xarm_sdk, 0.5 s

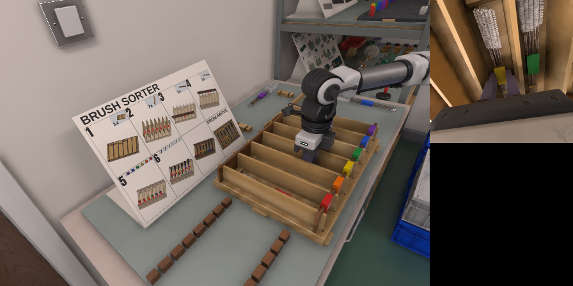R 579 -63 853, 1 0 -100, 0 -100 0, 20. Base. Camera 404 451 1308, 58 -58 -58, -75 -65 -10
arm.set_servo_cartesian([579.4, -63.3, 853.3, 179.7, -0.4, 0.1])
arm.set_gripper_position(156)
base.move(0.0, 0.0, 0.0)

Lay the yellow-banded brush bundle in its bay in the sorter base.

arm.set_servo_cartesian([579.3, -63.2, 852.2, 179.7, -0.4, 0.1])
arm.set_gripper_position(274)
base.move(-0.1, -0.2, 0.0)
